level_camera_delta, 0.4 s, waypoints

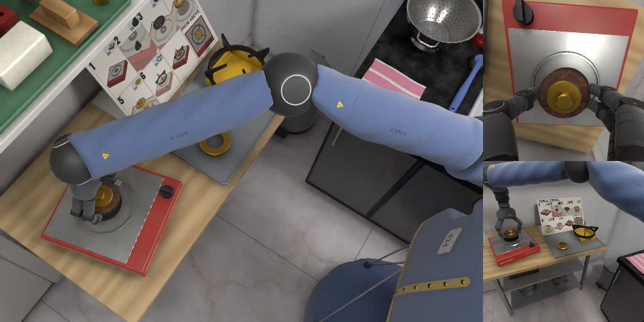R -313 1142 398, 0 100 -1, -33 -1 -94, 85, tips 0 -54 176, 15 53 178, -15 53 178. Base. Camera 1262, 4 91 40, 100 -4 0

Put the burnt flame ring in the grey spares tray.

R586485625499512501485t500518498i500487499m500487499 B500500500
